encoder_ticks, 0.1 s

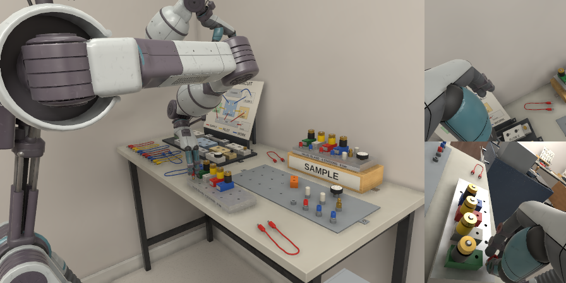R joints 104 -1 -116 88 -71 102 24, 506 101 917, -5 -7 -100, -46 -88 8, 2, tips 21 46 153, 34 69 155, 8 68 154. L joints 91 35 -45 102 52 -105 45, 752 159 1325, 0 0 -100, -100 0 0, 119, tips 22 14 152, 30 -130 154, 6 -130 154. Torso joints 534. Camera -125 -869 1372, 58 76 -29, 78 -62 -7
3229,2032,726,3044,1236,3204,2321,2,21,46,153,34,69,155,8,68,154,3081,2447,1540,3206,2641,853,2558,119,22,14,152,30,-130,154,6,-130,154,534

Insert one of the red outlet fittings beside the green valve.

3226,2033,724,3045,1233,3201,2322,0,22,51,152,33,66,153,9,66,153,3082,2447,1540,3206,2641,853,2558,119,22,14,152,30,-130,154,6,-130,154,534
